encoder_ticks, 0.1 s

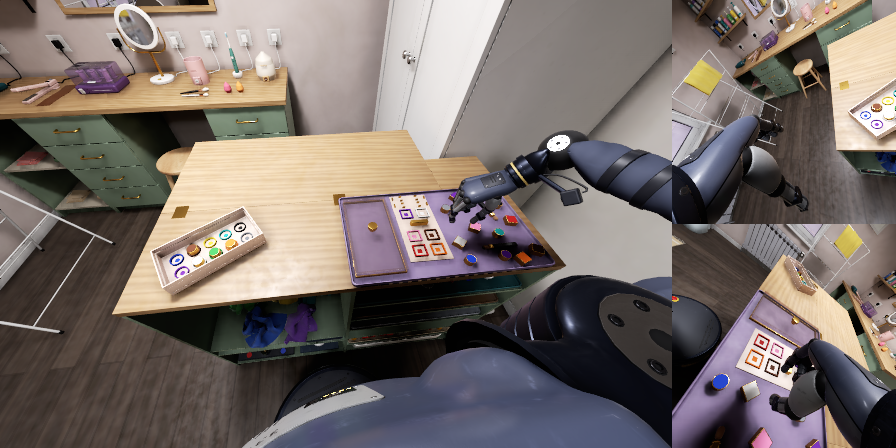R joints 85 104 -95 104 126 -67 -77, 344 -470 86, 1 1 -100, 42 91 1, 22, tips 15 21 124, 15 73 125, 6 43 74, -10 40 66, -22 39 60. L joints 85 96 -48 126 86 -94 44, 380 421 309, 0 0 -100, -97 -26 0, 96, tips 15 12 123, 21 -106 124, 4 -106 125, -13 -107 122, -28 -104 102. Torso joints 690. Camera 120 -29 535, 58 -23 -78, -37 -93 0
3013,3234,968,3227,3481,1281,1175,22,15,21,124,15,73,125,6,43,74,-10,40,66,-22,39,60,3017,3140,1507,3485,3031,982,2546,96,15,12,123,21,-106,124,4,-106,125,-13,-107,122,-28,-104,102,690

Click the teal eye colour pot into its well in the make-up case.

3006,3244,970,3125,3510,1214,1080,22,15,21,124,15,74,125,6,43,74,-10,40,65,-21,39,60,3018,3139,1508,3486,3031,982,2547,96,15,12,123,21,-106,124,4,-106,125,-13,-107,122,-28,-104,102,690
